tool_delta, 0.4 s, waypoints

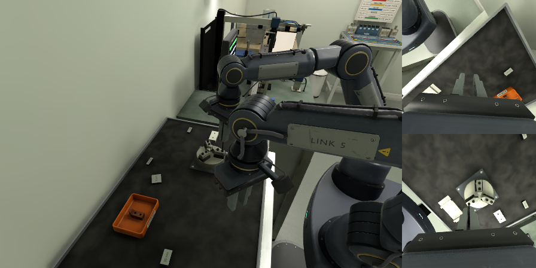R 87 449 578, 0 100 0, -69 0 73, 4. L 94 429 314, 0 100 0, -87 0 -48, 20. Base. Camera 1530, 2 60 80, 100 -3 0

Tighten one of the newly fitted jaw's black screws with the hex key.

R500500495500499442496 L500500500 B500500500
